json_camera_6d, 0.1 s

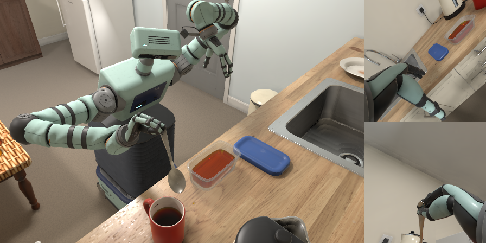R -53 20 695, 88 22 -43, -18 -67 -72, 0, tips 13 35 104, 20 44 106, 4 43 105. L 120 -183 989, 0 80 60, -71 -42 56, 81, tips 13 10 103, 18 -89 104, 3 -90 105. Camera 616, 0 -80 -60
{"right": {"position": [-0.053, 0.020, 0.695], "rotation": [0.447, -0.707, 0.549, -0.179, -0.671, -0.719], "gripper": 0.000, "thumb": [0.013, 0.035, 0.104], "index": [0.020, 0.044, 0.106], "middle": [0.004, 0.043, 0.105]}, "left": {"position": [0.120, -0.183, 0.989], "rotation": [-0.701, 0.431, -0.569, -0.714, -0.422, 0.559], "gripper": 0.081, "thumb": [0.013, 0.010, 0.103], "index": [0.018, -0.089, 0.104], "middle": [0.003, -0.090, 0.105]}}

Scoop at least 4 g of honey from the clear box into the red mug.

{"right": {"position": [-0.015, 0.003, 0.721], "rotation": [0.556, -0.663, 0.501, -0.199, -0.691, -0.695], "gripper": 0.000, "thumb": [0.017, 0.061, 0.089], "index": [0.015, 0.027, 0.097], "middle": [0.004, 0.031, 0.098]}, "left": {"position": [0.120, -0.183, 0.989], "rotation": [-0.701, 0.431, -0.569, -0.713, -0.423, 0.559], "gripper": 0.081, "thumb": [0.013, 0.010, 0.103], "index": [0.018, -0.089, 0.104], "middle": [0.003, -0.090, 0.105]}}
